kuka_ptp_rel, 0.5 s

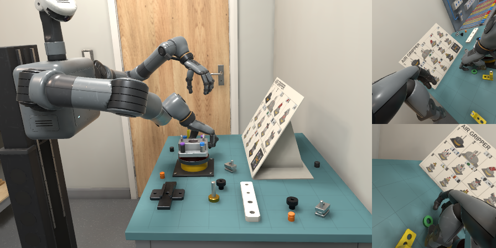R joints 82 35 -96 108 40 -65 93, 539 82 25, 0 -1 -100, 97 24 0, 22, tips 17 20 108, 26 73 109, 6 44 75, -13 40 67. L joints 17 71 5 128 78 -82 17, 515 291 221, 0 0 -100, -91 42 0, 60, tips 17 -8 124, 27 -84 125, 6 -85 125, -16 -85 121. Torso joints 628. Base. Camera 595 -1046 467, -10 95 -28, 99 9 -6

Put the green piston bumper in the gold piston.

R: PTP_REL {A1 -0.41, A2 0.12, A3 -0.22, A4 0.09, A5 -0.82, A6 0.55, A7 0.11}
R: GRIP(23.8)
R: SET_thumb({thumb_x 0.0, thumb_y -1.4, thumb_z 0.8})
R: SET_index({index_x -0.1, index_y 2.9, index_z 0.7})
R: SET_middle({middle_x 0.0, middle_y 1.0, middle_z 0.9})
R: SET_ring({ring_x 0.0, ring_y 0.0, ring_z 1.9})
L: GRIP(59.1)
